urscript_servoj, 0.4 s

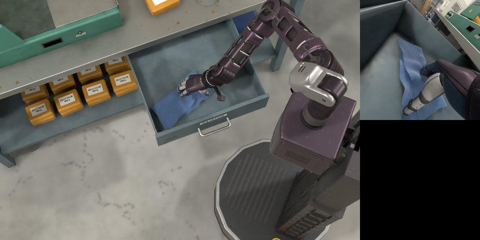R joints 53 45 -106 98 5 -36 78, 436 -126 721, 1 0 -100, 91 41 1, 81, tips 13 -11 103, 18 89 104, 3 88 106, -10 91 102, -23 87 86. Torso joints 699. Camera 147 504 2571, 15 -27 -95, -91 -41 -3
servoj([0.9232, 0.7825, -1.8484, 1.7019, 0.0920, -0.6320, 1.3670])
rq_move(0)
set_thumb([0.013, -0.011, 0.103])
set_index([0.018, 0.089, 0.104])
set_middle([0.003, 0.088, 0.106])
set_ring([-0.010, 0.091, 0.102])
set_little([-0.023, 0.087, 0.086])
set_torso([0.699])

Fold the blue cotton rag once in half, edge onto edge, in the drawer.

servoj([0.9906, 0.8219, -1.8636, 1.8005, 0.1749, -0.6837, 1.3223])
set_thumb([0.013, -0.010, 0.103])
set_index([0.017, 0.089, 0.105])
set_middle([0.003, 0.086, 0.107])
set_little([-0.023, 0.088, 0.085])
